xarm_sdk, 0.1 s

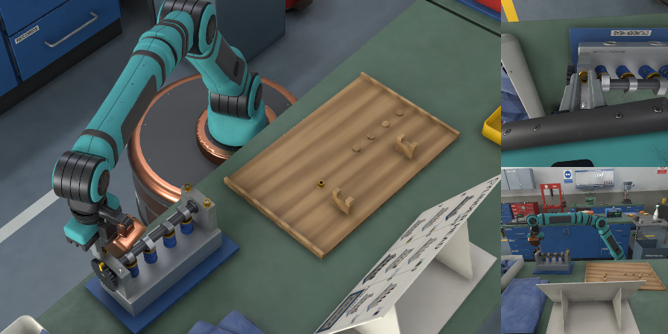R 189 -839 169, 0 1 -100, 11 99 1, 12. Camera 888 -1549 1533, -29 57 -77, 90 43 -2
arm.set_servo_cartesian([189.2, -839.3, 169.4, 179.6, -0.3, 173.5])
arm.set_gripper_position(96)

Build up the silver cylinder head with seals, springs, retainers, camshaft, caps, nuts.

arm.set_servo_cartesian([190.1, -839.9, 168.9, 180.1, -0.2, 135.5])
arm.set_gripper_position(4)
